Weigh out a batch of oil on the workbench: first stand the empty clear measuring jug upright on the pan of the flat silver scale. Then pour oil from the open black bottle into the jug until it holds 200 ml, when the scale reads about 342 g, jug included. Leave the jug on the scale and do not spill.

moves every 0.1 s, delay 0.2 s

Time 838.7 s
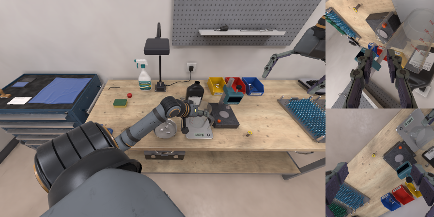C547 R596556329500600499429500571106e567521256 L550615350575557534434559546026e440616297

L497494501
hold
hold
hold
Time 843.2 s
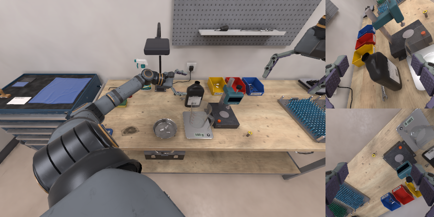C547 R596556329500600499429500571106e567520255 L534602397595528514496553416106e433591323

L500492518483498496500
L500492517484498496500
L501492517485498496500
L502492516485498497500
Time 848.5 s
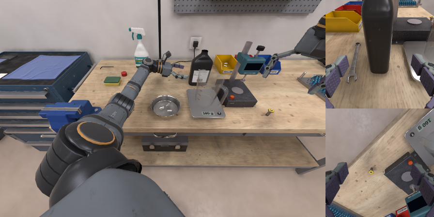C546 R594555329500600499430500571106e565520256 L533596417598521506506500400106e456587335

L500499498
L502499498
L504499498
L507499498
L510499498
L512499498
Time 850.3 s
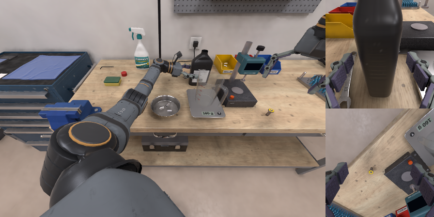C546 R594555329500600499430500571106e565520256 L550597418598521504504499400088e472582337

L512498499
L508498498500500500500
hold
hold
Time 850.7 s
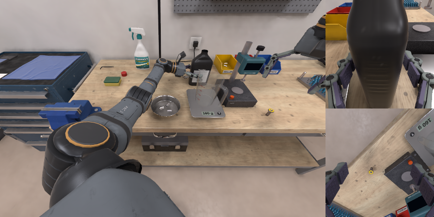C546 R594555329500600499430500571106e564520256 L554597419598521504504500400079e476579338

hold
L500498497501500500491
hold
hold
L499498497500500500500
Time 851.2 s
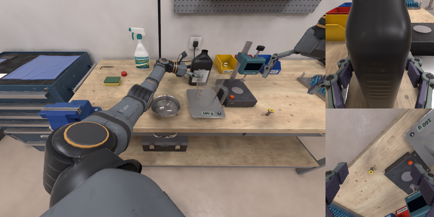C546 R594555329500600499430500571106e564520256 L555597419598521504504500400079e476579338

hold
hold
hold
L500498497500500500492
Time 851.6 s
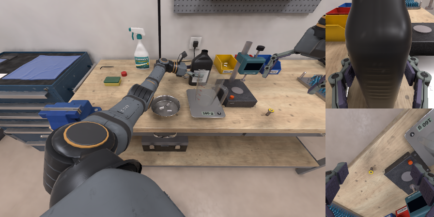C546 R594555329500600499430500571106e564520256 L554597419598521504504500400070e476578338

hold
hold
hold
hold
L499498496500500500491
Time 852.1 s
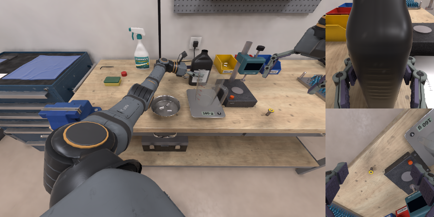C546 R594555329500600499430500571106e565520256 L555597419598521504504500400062e477578338

hold
hold
hold
hold
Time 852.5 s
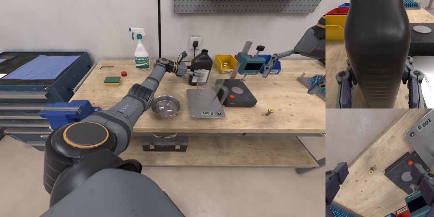C546 R594555329500600499430500571106e564520256 L555597419598521504504500400056e477578338

L499499497500500500490
L499499497500500500490
L499499497500500500490
hold
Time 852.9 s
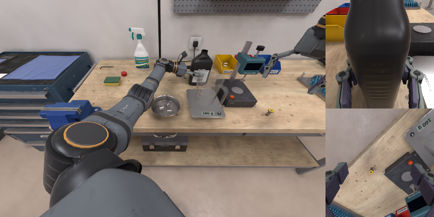C546 R594555329500600499430500571106e564520256 L555597419598521504504500400056e477578338

hold
hold
hold
hold
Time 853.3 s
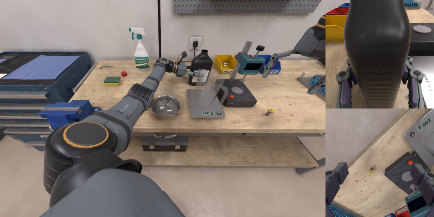C546 R594555329500600499430500571106e564521256 L555597419598521504504500400056e477578338

R499498496e500499500 L499497497
R499493496e500493500 L499491497e502491501
R499484496e500484500 L499482497e502482501
R499474496e502482502 L499471497e501474501
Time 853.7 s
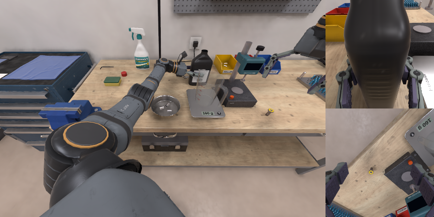C546 R594555329500600499430500571106e564520256 L555597419598521504504500400056e477578338

R499464495e505486505 L499460496e501469501
R499462494e506486506 L499457495e501467501
R499464495e505482504 L499459495e501465501
R499467495e502476503 L499461496e502464501
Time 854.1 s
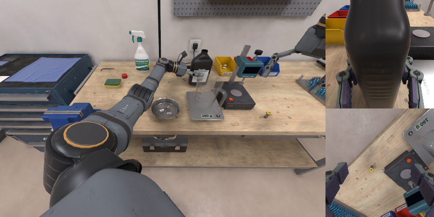C546 R597554330500600499430500571106e568520257 L558596419598521503503500400056e479577339

R498468495e501471501 L499464497e503463501
R498468495e500469500 L499465497e503464501
R498472495e498462498 L499469496e504463501
R498479495e496462496 L500475496e505468501
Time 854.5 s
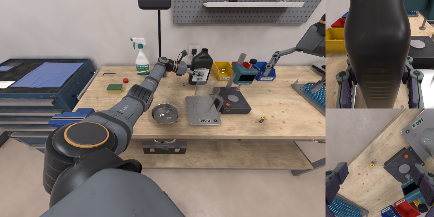C547 R595553328500600499431500572106e566522256 L557595418598521502502500400056e477578338

hold
L500492496
R499498495
hold
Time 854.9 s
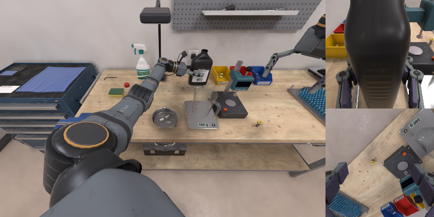C547 R600559331500600499430500571106e570524258 L561601421598521503503500400056e483582341

hold
hold
L498496494501500500500
L498496493502500500500
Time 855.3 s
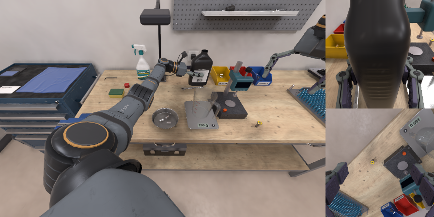C546 R595555332500600499429500571106e566520258 L556597421598521504504500400056e478578340

L498497493503500500500
L499497493504500500500
L498497493505500500500
L498496492506500499500
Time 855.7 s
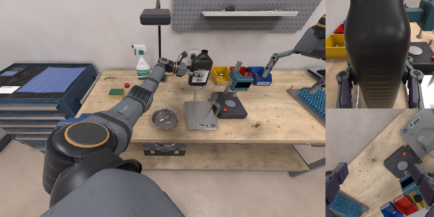C546 R595555332500600499429500571106e566520258 L555597420598521504504502400056e476581339

L498496491507500499500
L498497491508500499500
L498497491508500500500
L498497491508500500500
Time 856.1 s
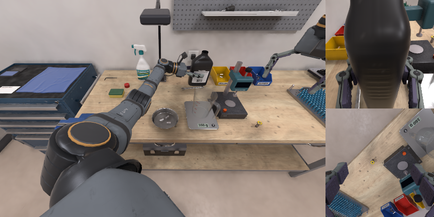C546 R595555331500600499429500571106e566520258 L555597419598521506504509400056e473585337

L499497491509500500500
L499498490510500500500
L499498490510500500500
L499498490510500500500
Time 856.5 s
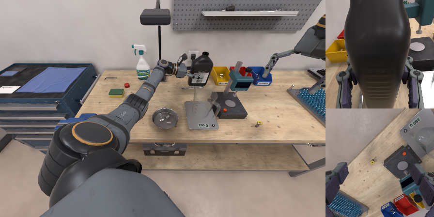C546 R595555331500600499429500571106e566520258 L555597417598521507504516401056e470589336

L499497490511500500500
L499498490511500500500
L499497490512500500500
L498497489511501500500
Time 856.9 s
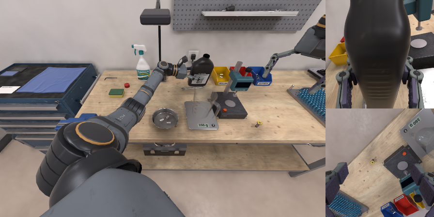C546 R595555331500600499429500571106e566520258 L555598415597520510504528404056e467593333

L498498489512501500500
L498499489512501500500
L499500489512500500500
L499501488512500500500
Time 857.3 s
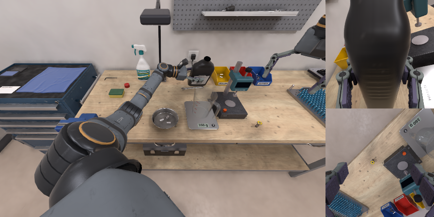C546 R595555331500600499429500571106e566520258 L554598412597519512504540408056e464595332

L499501488512500500500
L499501489512500500500
L498501490512500500500
L498501490511500500500
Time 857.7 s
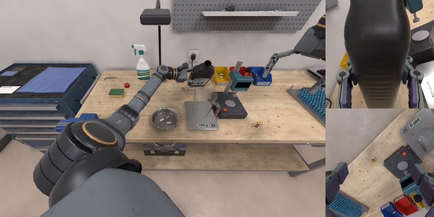C546 R596555331500600499429500571106e566520258 L554599410597518515504551414056e460598329

L498500492511500500500
L498499494511500500500
L499498496511500500500
L499498496511500500500
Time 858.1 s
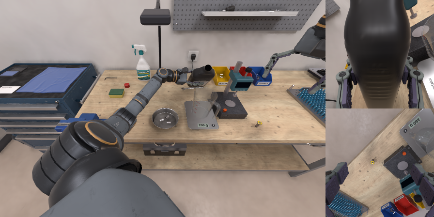C546 R595555332500600499429500571106e566520258 L554600408597516516504559420056e458600327

L499498497510500500500
L500498497510500500500
L500498498509500500500
L500498498509500500500
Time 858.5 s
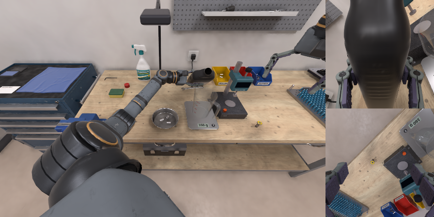C546 R596555332500600499429500571106e566520258 L554600407597515518504568427056e457601327

L500497498508500500500
L500496498507500500500
L500496498506500500500
L499497498506500500500
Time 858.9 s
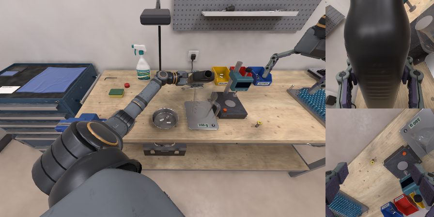C546 R596555332500600499429500571106e566520258 L554600408597513519503574433056e457601326

L499497498505500500500
L499497499505500500500
hold
hold
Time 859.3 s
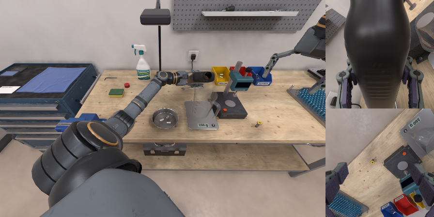C546 R596555332500600499429500571106e566520258 L554600408597512520503577437056e456601326

hold
hold
L500497498502500500500
L500497498503500500500
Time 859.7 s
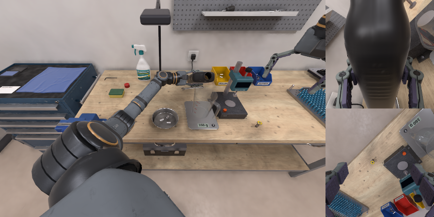C546 R596555332500600499429500571106e566520258 L554600408597512520503579438056e457601326

L500496498504500500500
L499496498505500500500
L499495498506500500500
L499495499507500500500
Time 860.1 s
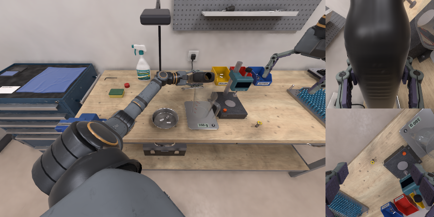C546 R596555332500600499429500571106e566520258 L554600408597512521503580441056e457601326

L499494499508500500500
L499494500508500500500
L499493499508500500500
L499493499508500500500
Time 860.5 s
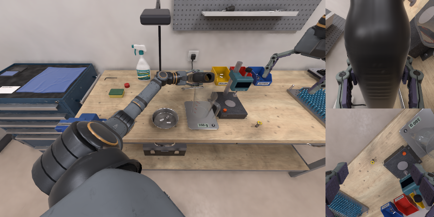C546 R596555332500600499429500571106e566520258 L554599408597511521503584446056e456601326

L499493499509500500500
L499494499509500500500
L500493499510500500500
L500493499509500500500
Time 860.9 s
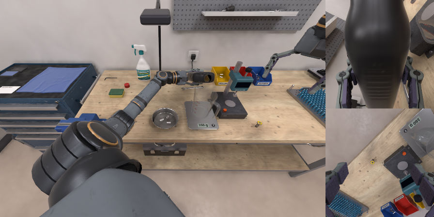C546 R596555332500600499429500571106e566520258 L554598409597509522502588453056e456601326

L500493499509500500500
L500493499509500500500
L500492499509500500500
L500492499509500500500
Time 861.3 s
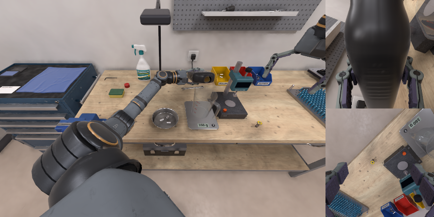C546 R596555332500600499429500571106e566520258 L554597409597507523502593462056e456601326

L500492498508500500500
L500493498508500500500
L500493498507500500500
L500493498507500500500
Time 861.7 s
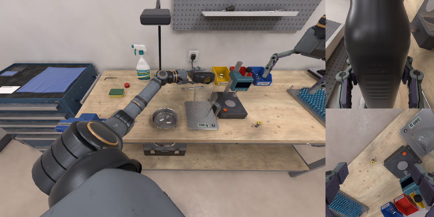C546 R596555332500600499429500571106e566520258 L554595410597506523502595469056e456601326

L499493498505500500500
L499494497505500500500
L499495497
hold
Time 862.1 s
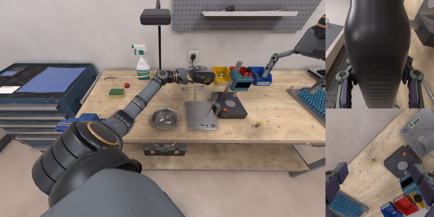C546 R596555332500600499429500571106e566520258 L554594410597504524501597476056e456601326

hold
hold
hold
L500497498501500500500
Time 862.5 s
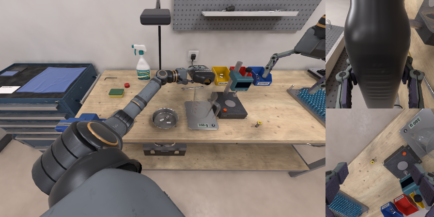C546 R596555332500600499429500571106e566520258 L554594410597504524501597477056e456601326

L499496498502500500500
L499496498503500500500
L499496498
L499496498503500500500
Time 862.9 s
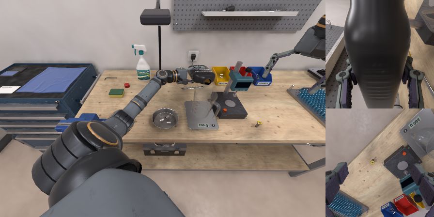C546 R596555332500600499429500571106e566520258 L554594410597504524501598478056e456601326

L500496498503500500500
L500496498503500500500
L500495498503500500500
L500495498503500500500
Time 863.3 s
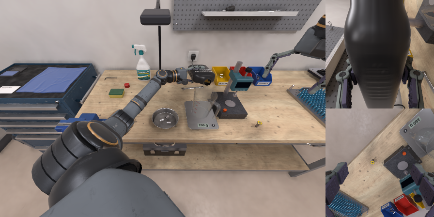C546 R596555332500600499429500571106e566520258 L554593410597504524501598481056e456601326

hold
hold
L500496498502500499500
hold
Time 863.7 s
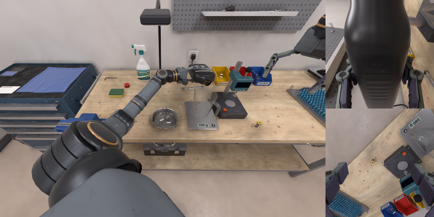C546 R596555332500600499429500571106e566520258 L554593410597503524501599483056e456601327

hold
L499497497
hold
hold
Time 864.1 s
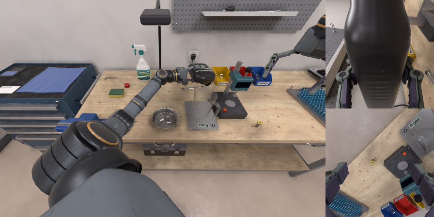C546 R596555332500600499429500571106e566520258 L554592410597502524501599484056e456601327

hold
L500497498
L500496498501500500500
hold
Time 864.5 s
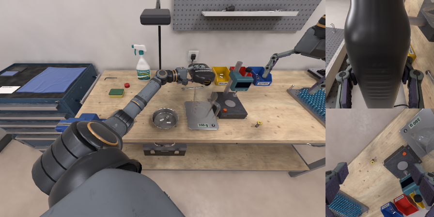C546 R596555332500600499429500571106e566520258 L554592410597502524502599484056e456601326

hold
L500496497502500500500
hold
hold
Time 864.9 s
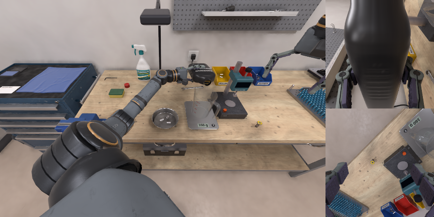C546 R596555332500600499429500571106e566520258 L554592410597502524501599485056e456601327

hold
hold
hold
L500497498
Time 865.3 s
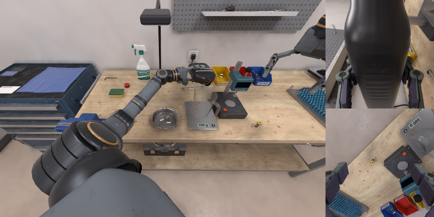C546 R596555332500600499429500571106e566520258 L554592410597502524501599486056e456601327

hold
L500496498501500500500
hold
hold
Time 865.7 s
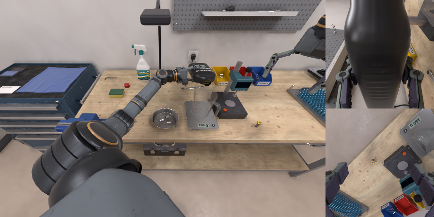C546 R596555332500600499429500571106e566520258 L554592410597502524501599486056e456601327

L500496497502500500500
hold
hold
hold
